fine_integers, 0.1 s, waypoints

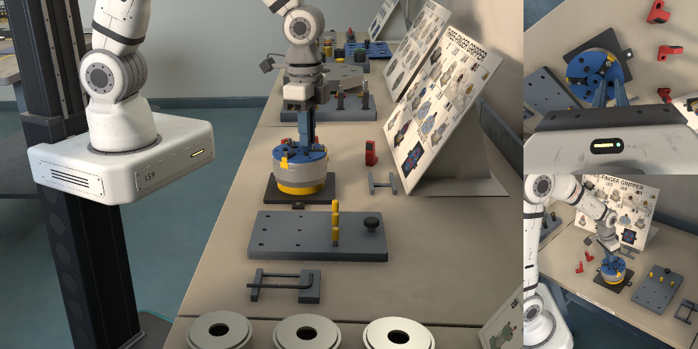R 457 132 103, 1 0 -100, -10 99 0, 14. Base. Camera 981 -771 468, -53 75 -39, 83 56 -5
45717,13250,10282,-1601,31247,-3,1374,0,0,0

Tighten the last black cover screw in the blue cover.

45710,13234,10210,-1507,31247,1,0,106,2,0
